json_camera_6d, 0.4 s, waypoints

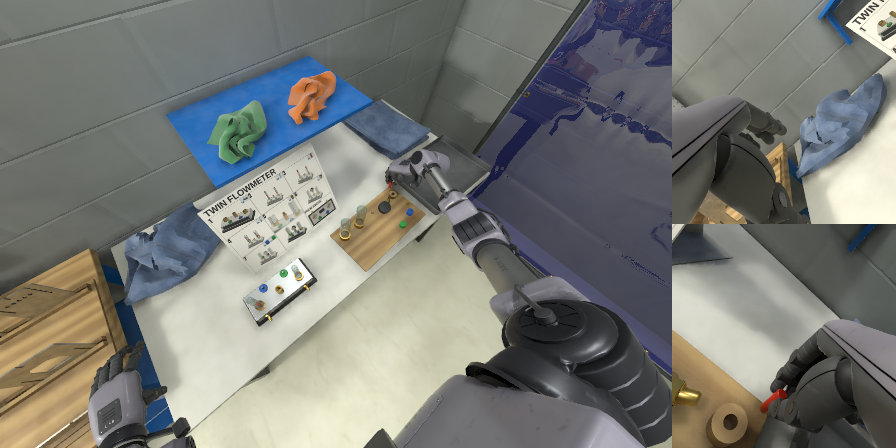R 238 -179 961, -6 41 91, -75 -62 23, 4, tips 14 37 125, 21 58 126, 5 54 125, -11 40 65, -27 37 58. L -422 327 503, -35 12 93, 49 87 7, 96, tips 15 12 123, 26 -105 124, 5 -106 125, -16 -106 122, -40 -102 103. Base. Head -39 62. Camera 1614, 0 -47 -88
{"right": {"position": [0.238, -0.179, 0.961], "rotation": [-0.656, 0.668, -0.351, -0.752, -0.618, 0.228], "gripper": 0.004, "thumb": [0.014, 0.037, 0.125], "index": [0.021, 0.058, 0.126], "middle": [0.005, 0.054, 0.125], "ring": [-0.011, 0.040, 0.065], "little": [-0.027, 0.037, 0.058]}, "left": {"position": [-0.422, 0.327, 0.503], "rotation": [0.800, -0.480, 0.359, 0.489, 0.869, 0.073], "gripper": 0.096, "thumb": [0.015, 0.012, 0.123], "index": [0.026, -0.105, 0.124], "middle": [0.005, -0.106, 0.125], "ring": [-0.016, -0.106, 0.122], "little": [-0.040, -0.102, 0.103]}, "base": [0.000, 0.000, 0.000], "head": [-0.679, 1.084]}

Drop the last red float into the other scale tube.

{"right": {"position": [0.220, -0.197, 0.914], "rotation": [-0.656, 0.669, -0.351, -0.752, -0.618, 0.228], "gripper": 0.000, "thumb": [0.016, 0.046, 0.122], "index": [0.020, 0.051, 0.124], "middle": [0.005, 0.051, 0.123], "ring": [-0.011, 0.040, 0.061], "little": [-0.027, 0.037, 0.055]}, "left": {"position": [-0.422, 0.327, 0.503], "rotation": [0.800, -0.480, 0.359, 0.489, 0.869, 0.073], "gripper": 0.096, "thumb": [0.015, 0.012, 0.123], "index": [0.026, -0.105, 0.124], "middle": [0.005, -0.106, 0.125], "ring": [-0.016, -0.106, 0.122], "little": [-0.040, -0.102, 0.103]}, "base": [0.000, 0.000, 0.000], "head": [-0.679, 1.083]}
